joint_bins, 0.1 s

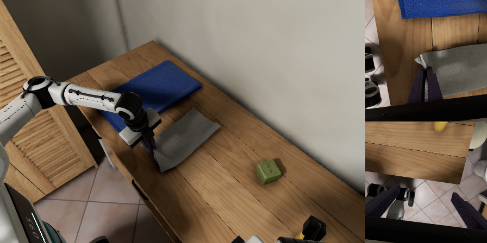R joints 120 64 -95 105 -72 107 -137, 407 -332 233, 0 0 -100, 0 -100 0, 128. L joints 77 40 -77 102 73 -92 -25, 497 181 44, 15 1 -99, 98 9 15, 7. Torso joints 259. Camera 280 -288 813, 39 49 -78, 77 -64 -2

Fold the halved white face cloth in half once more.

128 128 128 128 128 128 128 255 128 128 128 128 128 128 128 13 128
